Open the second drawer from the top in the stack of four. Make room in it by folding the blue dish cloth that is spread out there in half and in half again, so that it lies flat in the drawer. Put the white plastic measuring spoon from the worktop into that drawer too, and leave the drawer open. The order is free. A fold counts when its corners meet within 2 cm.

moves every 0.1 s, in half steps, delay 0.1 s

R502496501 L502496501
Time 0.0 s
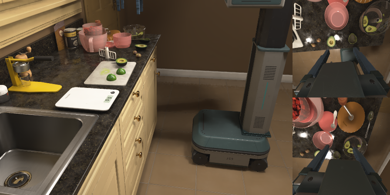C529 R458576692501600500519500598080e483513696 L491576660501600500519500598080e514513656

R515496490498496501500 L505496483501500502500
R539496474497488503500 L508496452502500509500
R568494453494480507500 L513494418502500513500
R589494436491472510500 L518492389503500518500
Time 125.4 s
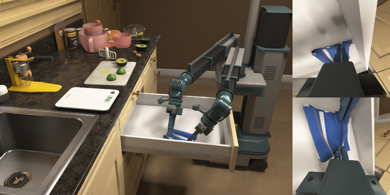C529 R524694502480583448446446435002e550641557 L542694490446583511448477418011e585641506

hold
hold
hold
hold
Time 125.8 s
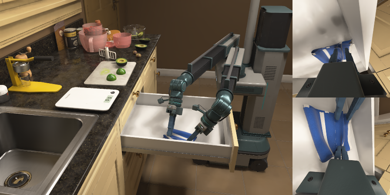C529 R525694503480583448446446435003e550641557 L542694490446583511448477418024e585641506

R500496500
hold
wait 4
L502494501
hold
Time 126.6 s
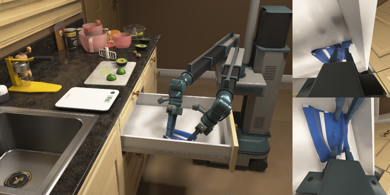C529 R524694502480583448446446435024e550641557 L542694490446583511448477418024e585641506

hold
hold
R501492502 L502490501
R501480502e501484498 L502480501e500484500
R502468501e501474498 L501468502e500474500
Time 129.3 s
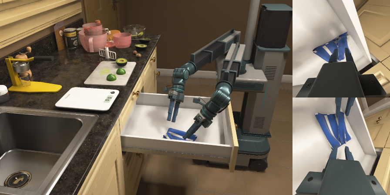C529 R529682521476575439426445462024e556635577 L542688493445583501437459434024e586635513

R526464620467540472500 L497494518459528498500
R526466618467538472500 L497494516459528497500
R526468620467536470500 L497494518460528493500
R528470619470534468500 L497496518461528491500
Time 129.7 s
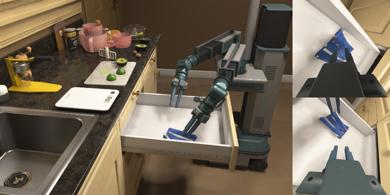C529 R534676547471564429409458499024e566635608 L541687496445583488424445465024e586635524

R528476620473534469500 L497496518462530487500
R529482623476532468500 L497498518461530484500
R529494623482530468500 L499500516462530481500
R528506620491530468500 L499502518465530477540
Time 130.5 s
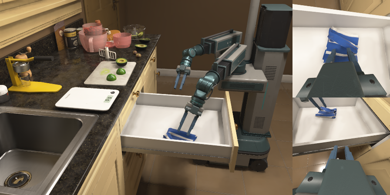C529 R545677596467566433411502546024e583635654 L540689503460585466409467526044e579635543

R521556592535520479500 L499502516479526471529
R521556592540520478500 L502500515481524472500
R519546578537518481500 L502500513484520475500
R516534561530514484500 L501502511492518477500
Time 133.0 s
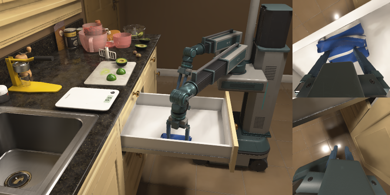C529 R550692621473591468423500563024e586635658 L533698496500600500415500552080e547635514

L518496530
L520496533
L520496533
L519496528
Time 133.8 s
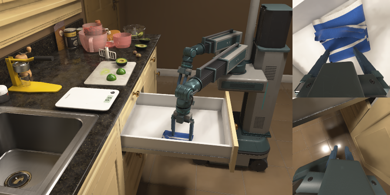C529 R550692621473591468423500563024e586635658 L539698506500600500415500552080e554635525

hold
hold
R500502500 L502500501
R500504500 L502502501
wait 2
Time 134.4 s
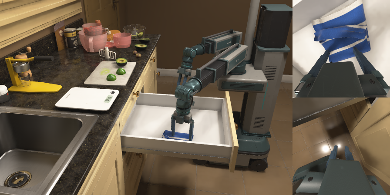C529 R550693621473591467423500563024e586636658 L539699506500600500415500552080e554636525

L503498505500508500500
L504498507500518500500
L505498510500524500500
R501498502 L506498508502522501500
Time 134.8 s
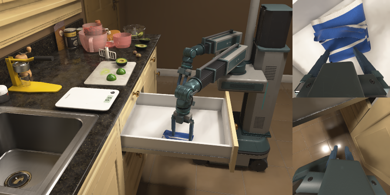C529 R550693621473591467423500563024e586636658 L540699506500600500418500557080e554636526

L505496506501514502500
hold
L501498502500502500500
hold
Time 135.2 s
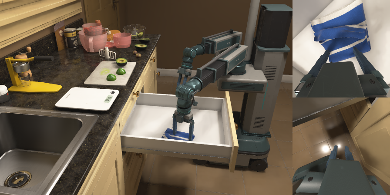C529 R550693621473591467423500563024e586636658 L540699507500600500424500565080e555636527

hold
L501494502487500515500
L501490502474500526500
L501482502466500532500
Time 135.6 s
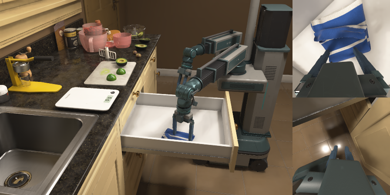C529 R550693621473591467423500563024e586636658 L540699507497600496425500566080e557636529

L500472500466500532500
L501464502466500532500
L502460501468504530460
L506470493482528520460
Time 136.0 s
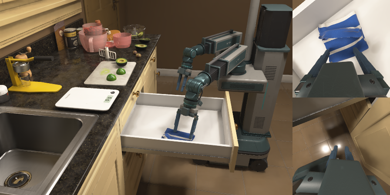C529 R550693621473591467423500563024e586636658 L540695507475593472425500566080e570636544

L508486486493556508460
L509492482497572503500
L511490484496576505500
L511492484497578503460
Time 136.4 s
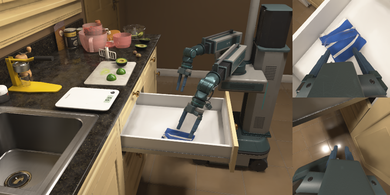C529 R550693621473591467423500563024e586636658 L542691505457587477451499587069e581636540

L511498484496578499460
L511502484497578495472
L513502485500576494500
L510500486501566496500
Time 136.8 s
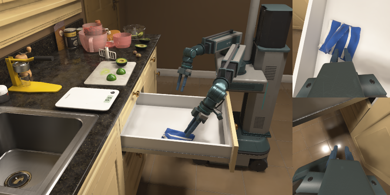C529 R550693621473591467423500563024e586636658 L544691502451587502506501600012e585636522

L509496492500550500500
L505494497500528500500
hold
hold
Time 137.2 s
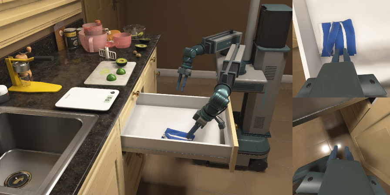C529 R550693621473591467423500563024e586636658 L546691499456587520542500591012e583636509

L501496502500500500500
L500498500499500498500
L501510498494500486500
L499522498487500473500
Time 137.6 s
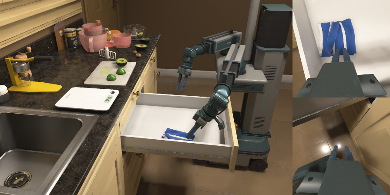C529 R550693621473591467423500563024e586636658 L546692499457588520543500591012e582636509

L498526499484500468500
L497520497484500468500
L495510488490500478500
L491502481
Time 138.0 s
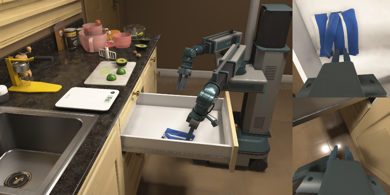C529 R550693621473591467423500563024e586636658 L545697498478597511543500590012e572636513

L489496474
L486496471
L487496471
L488496476
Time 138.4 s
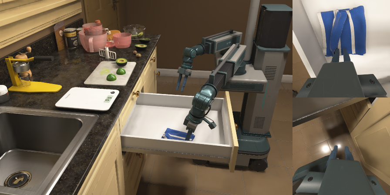C529 R550693621473591467423500563024e586636658 L542697492480597510543500590012e567636508

L494496486
hold
hold
hold
hold
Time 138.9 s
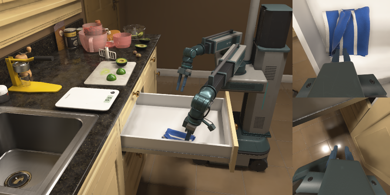C529 R550693621473591467423500563024e586636658 L541697490480597510543500590012e566636505

L502502501491492489500
L502504501483484479500
L501504502480480475500
L502500501481480478504
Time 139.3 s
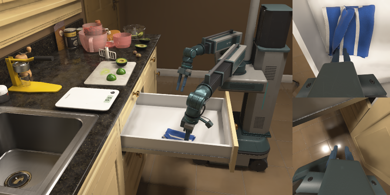C529 R550693621473591467423500563024e586636658 L541699490489599502536503593012e562636509

L501498498487488486500
L498498493495496494513
L498498491
L498498491500500500515
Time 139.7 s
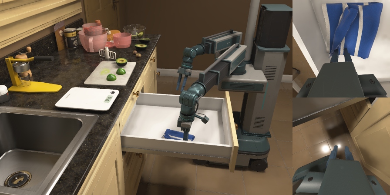C529 R550693621473591467423500563024e586636658 L541699489498600494529507595024e556636513

L498498493
L496498493499500502509
L496498491498500501500
L498498493498500501504
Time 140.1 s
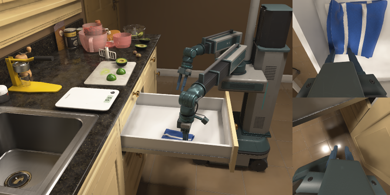C529 R550693621473591467423500563024e586636658 L541699487498600495529506595041e555636511

hold
hold
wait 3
L497500497504500499500
L499500498510500501500
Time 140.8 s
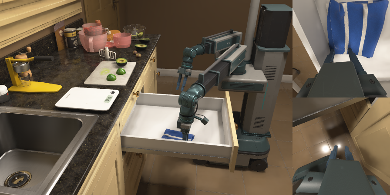C529 R550693621473591467423500563024e586636658 L541699487499600495529506596044e555636510

L499498498508502515500
L499492498503500532500
L501486498502500542500
L500476500501500546500
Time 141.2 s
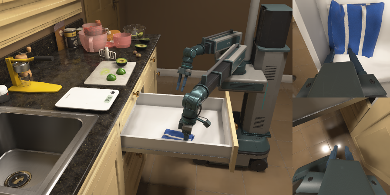C529 R550693621473591467423500563024e586636658 L540699487489599501529502596045e560636507

L498466506501500548500
L499456512499500548500
L497454516498500543500
L497458516498500535500
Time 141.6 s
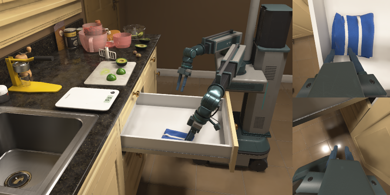C529 R550693621473591467423500563024e586636658 L540693487457590502527511596044e577636508

L499472510500500521500
L501486502
hold
hold
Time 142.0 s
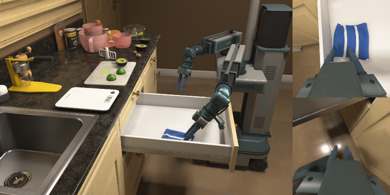C529 R550693621473591467423500563024e586636658 L540688489443582501525516596044e585636511

L472494523506506502500
L445492546512514501536
L432494555515516500500
L432496555513516498500
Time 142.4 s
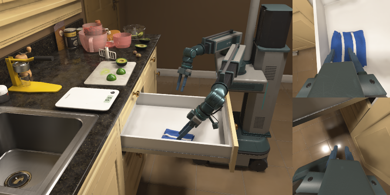C529 R550693621473591467423500563024e586636658 L532687495443581510531510595044e580636511

L434498556512516493500
L439504553512514489500
L461518533502508480500
L486530513490502470500
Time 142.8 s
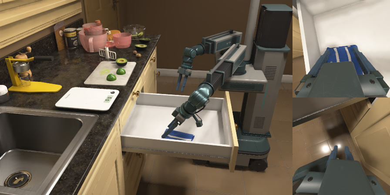C529 R550693621473591467423500563024e586636658 L519689506449583522540500592080e565636513

L499534504483500464500
L502532501482500461500
L500526500483500460500
L500518500483500460500
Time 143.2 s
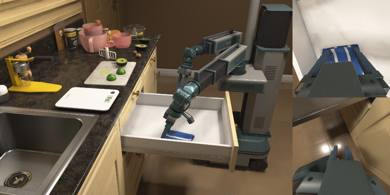C529 R550693621473591467423500563024e586636658 L518696506474596512541500591080e551636518

L499510502481500463500
L501502502484500468500
L502498501491500481500
hold
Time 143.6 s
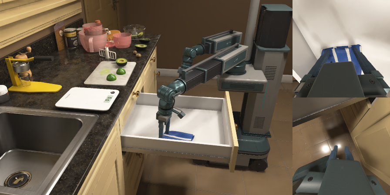C529 R550693621473591467423500563024e586636658 L518699507499600501541500591080e536636524

hold
L502496501505500510500
L502494501510500522500
L502488501515500534500
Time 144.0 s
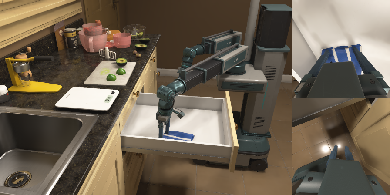C529 R550693621473591467423500563024e586636658 L518699506495600503541500591080e536636524

L502478501519500543500
L501466502520500545500
L506458500520500545500
L525460493517500536500
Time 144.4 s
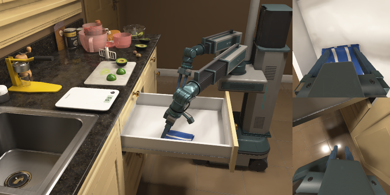C529 R550693621473591467423500563024e586636658 L518695507466593515541500591080e551636518

L548470487510500524500
L565480483506500514500
L575488480
L578498477499500498500
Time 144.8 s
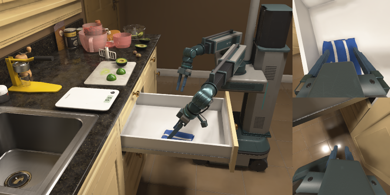C529 R550693621473591467423500563024e586636658 L528690503452585522541500591080e568636512

L575506478496500491500
L561508484495500490500
L543506489496500493500
L522502496
